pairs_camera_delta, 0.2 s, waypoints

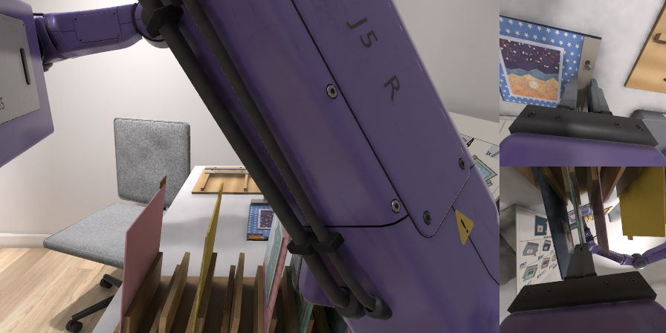R 84 83 350, -4 4 100, -98 -17 -3, 1. L 78 81 823, 0 95 30, 4 -30 95, 23. Base. Camera 348, 0 -95 -30

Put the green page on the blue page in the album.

R: position x=+0 y=+0 z=+0 rotation rx=+0.0 ry=+0.1 rz=-0.1 grip=-1 | L: position x=+0 y=+0 z=+0 rotation rx=-0.3 ry=-0.1 rz=+0.4 grip=+14 | base forward=+0 left=+0 turn_left=+0.0
